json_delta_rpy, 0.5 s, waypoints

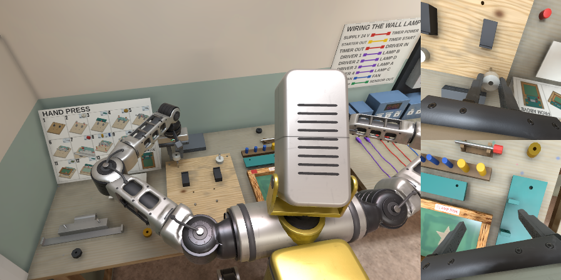R 410 -256 83, 27 14 -95, 43 -90 -1, 106. L 488 268 92, 1 0 -100, 1 100 0, 31. Base. Camera -216 229 814, 72 -10 -68, -17 -99 -3

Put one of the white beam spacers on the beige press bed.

{"right": {"position": {"x": -12.2, "y": -71.9, "z": -21.0}, "rotation": {"roll": 2.6, "pitch": -5.9, "yaw": -26.2}}, "left": {"position": {"x": 0.0, "y": 0.0, "z": 0.1}, "grip": 0.19}, "base": {"forward": 0.0, "left": 0.1, "turn_left": 0.0}}
